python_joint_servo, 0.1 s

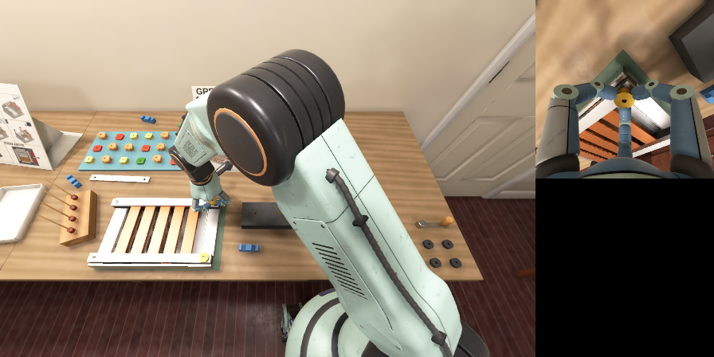R joints -46 42 97 -4 38 -147, 361 389 45, -1 0 -100, -96 -28 1, 21, tips 0 -19 131, 16 9 132, -15 9 131. Torso joints 321. Base. Head 0 57. Camera 37 210 696, 54 0 -84, 0 -100 0
arm.servo_j([-0.809, 0.738, 1.689, -0.066, 0.670, -2.567])
arm.gripper.move(0.021)
arm.move_thumb(0.000, -0.019, 0.131)
arm.move_index(0.016, 0.009, 0.132)
arm.move_middle(-0.015, 0.009, 0.131)
torso.move(0.321)
base.move(0.000, 0.000, 0.000)
head.move(0.001, 1.002)

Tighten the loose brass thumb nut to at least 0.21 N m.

arm.servo_j([-0.810, 0.734, 1.694, -0.067, 0.665, -2.095])
arm.gripper.move(0.006)
arm.move_thumb(0.000, -0.010, 0.126)
arm.move_index(0.003, 0.001, 0.123)
arm.move_middle(-0.003, 0.001, 0.122)
